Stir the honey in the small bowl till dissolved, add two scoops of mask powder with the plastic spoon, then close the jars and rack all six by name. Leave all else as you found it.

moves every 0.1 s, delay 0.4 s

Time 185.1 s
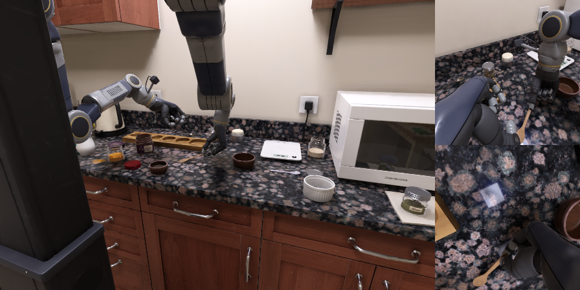C521 R489597481424563484564577501000t515541624i516556625m506545563r490543556l478542551e501523413 L462567483547583471447500415022t517479606i517428608m506456574r490459566l478461559e399545405

hold
hold
Rt501504499i501495499 L491500501
Rt500499500i500499500 L480500503
Rt500498500i500501500 L470501505
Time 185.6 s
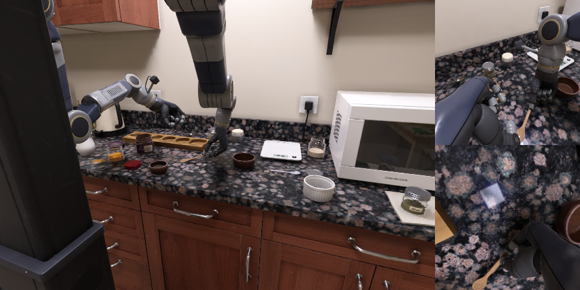C521 R489598481424563484564577501000t515541624i516556626m506545563r490543556l478542551e501523413 L461567483547583471447500415022t517479606i517428608m506456574r490459566l478461559e399545405

R500499498t500497500i500502499 L463502507
R505498499t500497500i499504499 L458503508
R510497500t500497500 L457503509
R513493501t500497500m500500502r500499501l500499501 L459503508
R513488500t501497500i500500501r500500503l500500503 L463503506
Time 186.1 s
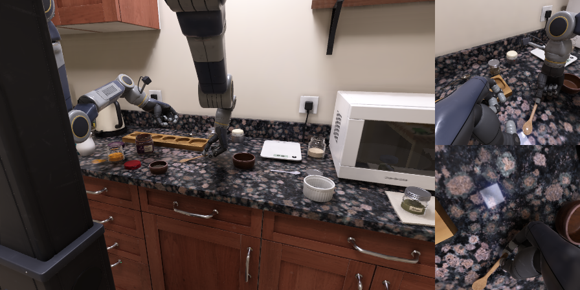C521 R489598481424563484564577501000t514538624i516558626m506545563r490543556l478542551e501523413 L450567485547583471447500415022t517479606i517428608m506456574r490459566l478461559e398545405

R511479500i500499500m500499507r500498506l500499504 L472502504
R507473498500501500500i500499500m500499504r500499503l501498506 L481500502
R504470490501505501500t500499500m500499507r500497504l501497504 L490499500
R502469482502511502500m500500505r500498503l500500502e501524473
R499473473503517503500m500500505r500499503l500500502
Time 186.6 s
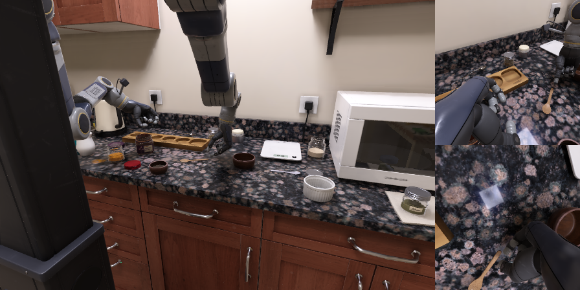C521 R495592482424563484564577501003t515534624i515561626m506544566r490542559l478542554e504522413 L429569490547583471447500415022t517479606i517428608m506456574r490459566l478461559e397544409

R497477466504521504500r500500502
R495479461504524505500
R493479459504526506500r500501501
R493479460504526506500r500501501
R494479462504525506500
